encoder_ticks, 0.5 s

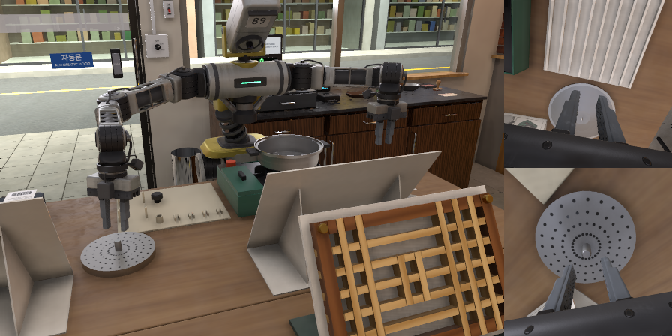R joints 80 56 -80 58 -100 82 -148, 545 -486 82, 12 -8 -99, 50 86 0, 36. L joints 88 65 -77 101 91 -102 36, 432 333 174, -1 0 -100, 1 100 0, 24. Torso joints 378. Base. Camera 1477 -443 564, -89 29 -36, 31 95 -1
2960,2682,1139,2703,907,2978,364,36,3049,2788,1174,3200,3089,892,2452,24,378,0,0,2048

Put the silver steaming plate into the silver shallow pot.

2947,2681,1137,2699,908,2964,362,30,3049,2788,1174,3200,3089,892,2452,24,378,0,0,2048
